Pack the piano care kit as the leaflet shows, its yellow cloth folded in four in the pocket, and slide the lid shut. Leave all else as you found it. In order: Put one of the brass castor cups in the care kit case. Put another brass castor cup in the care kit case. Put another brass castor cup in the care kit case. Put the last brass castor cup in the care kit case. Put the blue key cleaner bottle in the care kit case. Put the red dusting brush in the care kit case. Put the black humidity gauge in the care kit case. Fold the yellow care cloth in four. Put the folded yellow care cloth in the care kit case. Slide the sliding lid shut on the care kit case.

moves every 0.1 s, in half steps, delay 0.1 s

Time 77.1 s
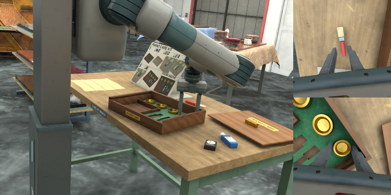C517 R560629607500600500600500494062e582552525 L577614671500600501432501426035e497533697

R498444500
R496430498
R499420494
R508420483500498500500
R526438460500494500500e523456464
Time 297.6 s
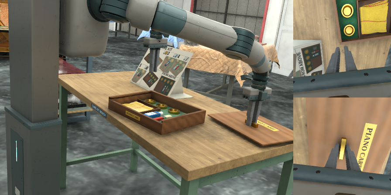C517 R632628599500600500590500545021e582530535 L517591671500600500425500434014e443519712

hold
hold
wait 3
R496492500
R496486500
R496476500
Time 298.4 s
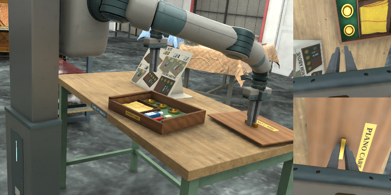C517 R632628599500600500590500545016e582530535 L517591671500600500425500434014e443519712

R498464500
R498454502
R498446502
R498442502
R498442500
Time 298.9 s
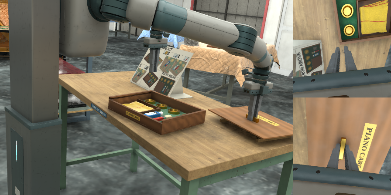C517 R632622599499600500590501544016e583527533 L517591671500600500425500434014e443519712

R498444498
R496448498
R496452500
R496458502e502478502
R498468500
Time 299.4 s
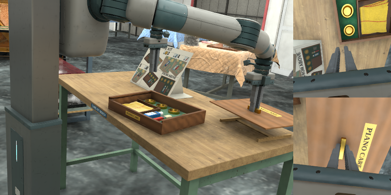C517 R632610599499600500590501545016e584522530 L517591671500600500425500434014e443519712

R498476500
R498482500
R496490500
hold
hold
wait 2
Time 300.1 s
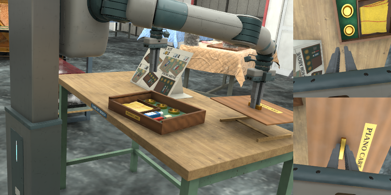C517 R632607599499600500590501545016e584519530 L517591671500600500425500434014e443519712

R496494500
R494494499
R494494499502500498500
hold
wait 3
B493500500
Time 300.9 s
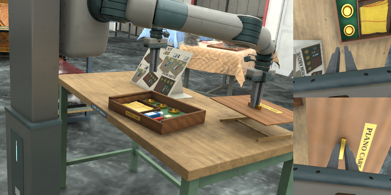C517 R632607598500600501590500545016e584519529 L517591671500600500425500434014e443519712

B482500500
B469500500
R491486493 B457500500
B447500501
B441500501
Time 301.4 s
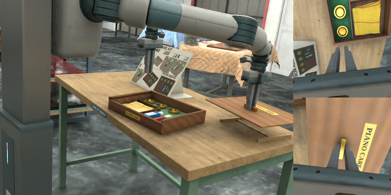C517 R623607591499600500590500544016e576519520 L509591663500600499425500433014e434519705

B437500501
B436500500
B438500500
B443500500
B451500501
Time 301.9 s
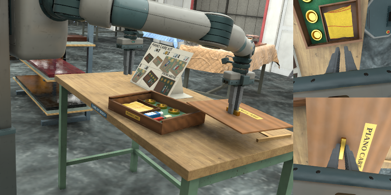C517 R600607571500600501589500545016e551519499 L486591643500600500425500433014e409519682

B461500501
B472500500
R502500504498500500500 B484500500
R500498502
hold
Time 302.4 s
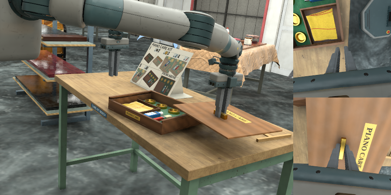C517 R583607556500600501589500545016e537519488 L469591628501600500426500433014e395519670

hold
hold
hold
hold
hold
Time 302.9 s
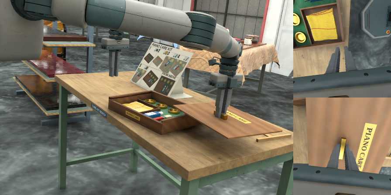C517 R584607557500600500589500545016e537519487 L469591628500600500426500433014e394519670

hold
hold
hold
hold
hold
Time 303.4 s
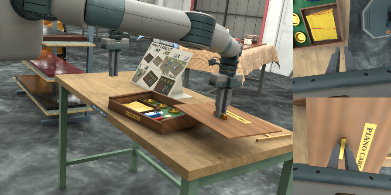C517 R584607557500600500589500545016e537519487 L469591629500600500426500433014e394519670

R484494498
R472496499500498500500
R456496498500496500500
R444494497
R432494496500494500500
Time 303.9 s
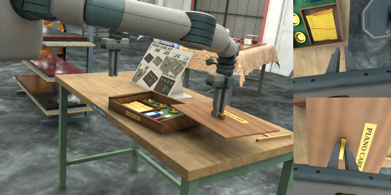C517 R580607556500600500589500546016e537519485 L469591628500600500426500433014e394519670

R422494495500494500500
R416494494500494500500
R414496494500494500500
R412496496500494502500e500494482
R412496498500492502500
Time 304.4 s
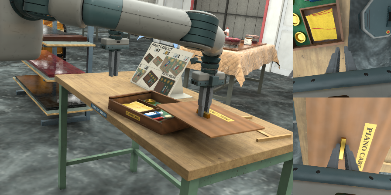C517 R565607555501600500587500549016e537518477 L469591628500600500426500433014e394519670

R410494498
R410494496500494500500
R412494494500494500500
R414494496500492500500
R414494496500492500500
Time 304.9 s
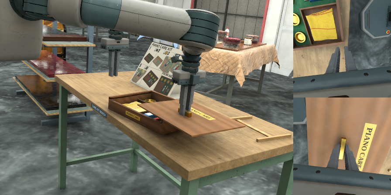C517 R546607554501600500585500553016e536517472 L469591628500600500426500433014e394519670

R414494496500492500500
R412496496
R412496496500494502500
R412498496502494502500e501502512
R412498496502492500500
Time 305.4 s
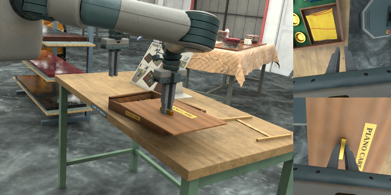C517 R528606554501600500582500557016e536519471 L469591628500600500426500433014e394519670

R412496498500492500500
R412496500500492500500
R414496500500494500500
R414498496500494500500
R414496494500494500500
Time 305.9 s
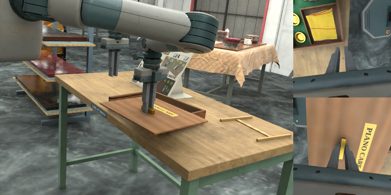C517 R510607553501600500579499562016e537520475 L469591628500600500426500433014e394520670

R414496494500492502500
R416496496500492502500
R416496500
R419498510500496500500
R420500521
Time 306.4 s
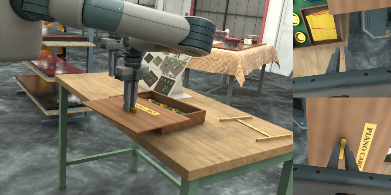C517 R493607552500600500576500565016e536523482 L469591628500600500426500433014e394520670

R423502531
R420502537500498500500
R422502539e483518593
R424502539
R432506538
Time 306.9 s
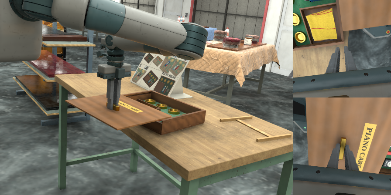C517 R475608559500600500575500566016e534529500 L469591629500600500426500433014e394520670

R441516533
R462528522
R479538512
R493540505
R498534500
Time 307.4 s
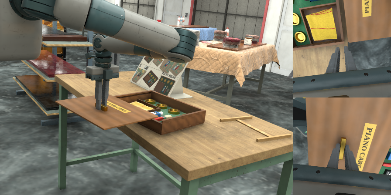C517 R464613565500600500575500566016e530534513 L469591629500600500426500433014e394519670

R500520500
hold
hold
hold
hold
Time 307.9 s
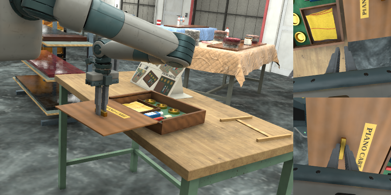C517 R464618566500600500575500566016e529538513 L469591629500600500426500433014e394519670

hold
hold
R500498498
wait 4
R502496500
R506498503
R509498507
R509498507
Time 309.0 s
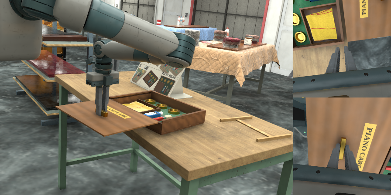C517 R465618566500600500575500566016e529538512 L469591629500600500426500433014e394519670

R509498507
R509496507
R509496509
R509496509
R507498509
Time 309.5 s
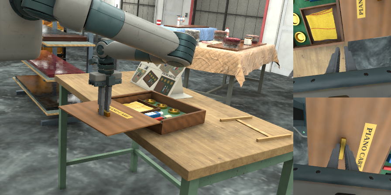C517 R467618568500600500575500566016e529537512 L469591629500600500426500433014e394519670

R507498509
R509498509
R509498509
R509498509
R509496509
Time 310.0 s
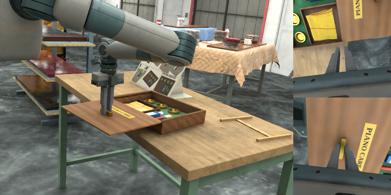C517 R470618570500600500575500566016e529536512 L469591629500600500426500433014e394519670

R509496509
R511496509
R509496509
R509496509
R509496509
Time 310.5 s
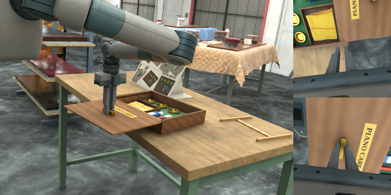C517 R472618572500600500575500566016e530536512 L469591629500600500426500433014e394519670

R509496507
R509496507
R509496507
R509498507
R507498507
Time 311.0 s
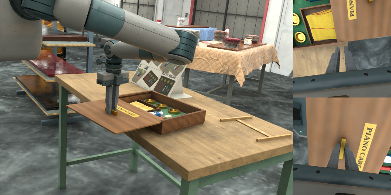C517 R474618574500600500575500566016e530535512 L469591629500600500426500433014e394519670

R506498505
hold
R500496500
hold
hold
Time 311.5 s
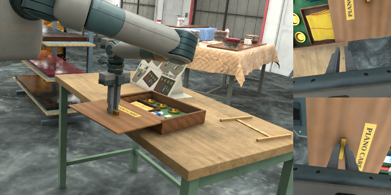C517 R476619575500600500575500566016e530535512 L469591629500600500426500433014e394519670

R500496500
R504496502
R505496507
R507496509
R507496509
R509496509
R509496509
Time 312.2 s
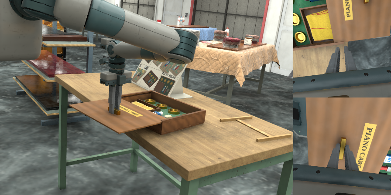C517 R477618577500600500575500566016e530534513 L469591629500600500426500433014e394519670

R509496509
R507496509
R509496509
R509496509
R509496509e499492508
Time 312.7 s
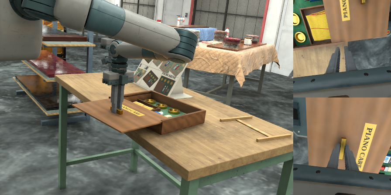C517 R479618579500600500575500566016e530534513 L469591629500600500426500433014e394519670

R509496509e499492508
R509496509e499492508
R509496509
R509496507
R507494507
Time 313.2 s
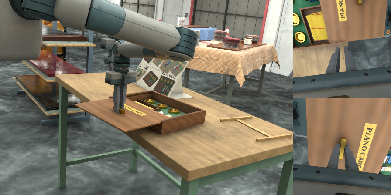C517 R482618581500600500575500566016e530533514 L469591629500600500426500433014e394519670

R507494507
R509494509
R509496509
R509496509
R509496509
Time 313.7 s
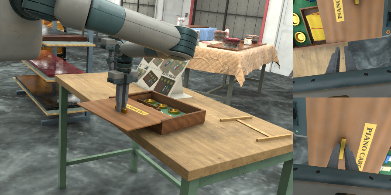C517 R484618583500600500575500566016e530532514 L469591629500600500426500433014e394519670

R509494509
R509494509
R509494509
R509496509
R509496509
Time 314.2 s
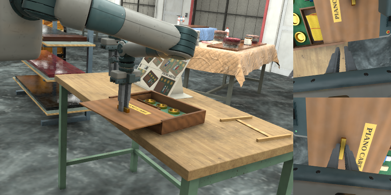C517 R486618585500600500575500566016e530532515 L469591629500600500426500433014e394519670

R509496509
R509496509
R509496507
R509496507
R509496509
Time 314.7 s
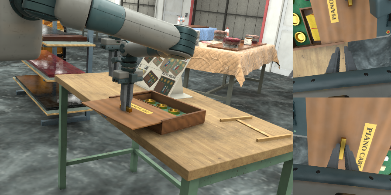C517 R489618587500600500575500566016e530531515 L469591629500600500426500433014e394519670

R509496509
R509496509
R509496509
R509496509
R509496509
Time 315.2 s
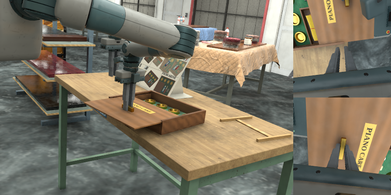C517 R491618589500600500575500566016e530531516 L469591629500600500426500433014e394519670

R509496509
R509496509
R509496509
R509496509
R509496507
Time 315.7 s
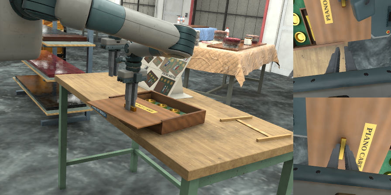C517 R493618591500600500575500566016e529531517 L469591629500600500426500433014e394519670

R507496507
R509496509
R509496509
R509496509
R509496509
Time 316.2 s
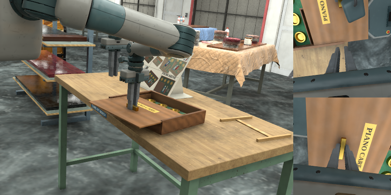C517 R496618593500600500575500566016e529531518 L469591629500600500426500433014e394519670

R509496509
R509496509
R509496507
R509496507
R509496507
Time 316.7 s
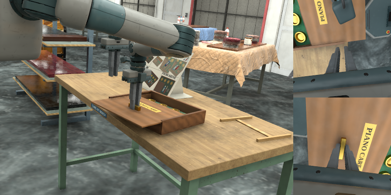C517 R498618595500600500575500566016e529531519 L469591629500600500426500433014e394519670

R509496509
R509496509
R509496509
R509496507
R509496507
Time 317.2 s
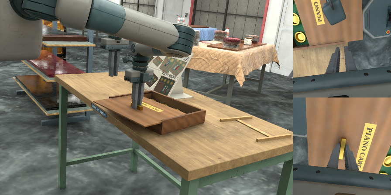C517 R500618598500600500575500567016e529531520 L469591629500600500426500433014e394519670

R509496507
R509496507
R509496507e497496512
R509496509e497494512
R509496509
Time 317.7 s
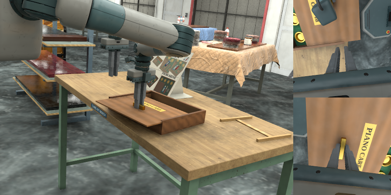C517 R503618599500600500575500566016e528530521 L469591629500600500426500433014e394519670

R509496509
R509496509
R509496509
R509496509
R509496509
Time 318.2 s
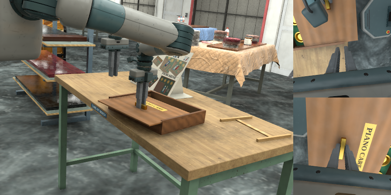C517 R505619602500600500575500567016e528530522 L469591629500600500426500433014e394519670

R509496509
R509496509
R509496509
R507496509
R507496509
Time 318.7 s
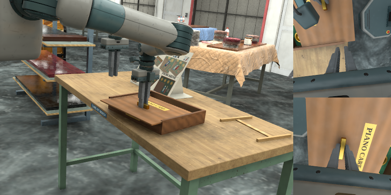C517 R507619604500600500575500566016e527530524 L469591629500600500426500433014e394519670

R509496509
R509498509
R509498509
R509498509
R509496509
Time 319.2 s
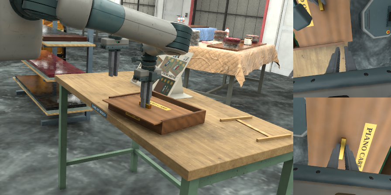C517 R510619606500600500575500566016e527530525 L469591629500600500426500433014e394519670

R509496509
R509498509
R509498509
R507498509
R509498509
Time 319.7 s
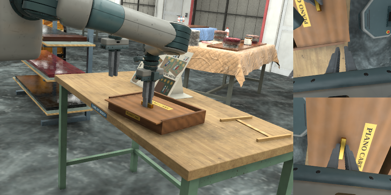C517 R512619608500600500575500566016e526530526 L469591629500600500426500433014e394519670

R509498509
R509498509
R509498509
R509498509
R509496507
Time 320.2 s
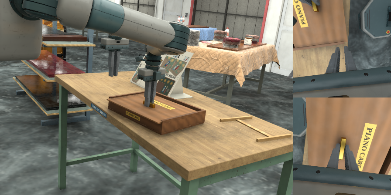C517 R514619610500600500575500566016e525530528 L469591629500600500426500433014e394519670

R509496507
R511496507
R511496507
R510496505
R508496505
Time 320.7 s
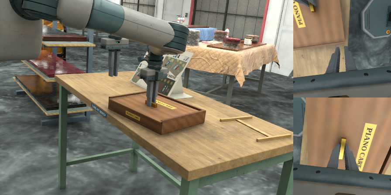C517 R517619612500600500575500567016e525530529 L469591629500600500426500433014e394519670

R506496505
hold
R498496498
hold
hold
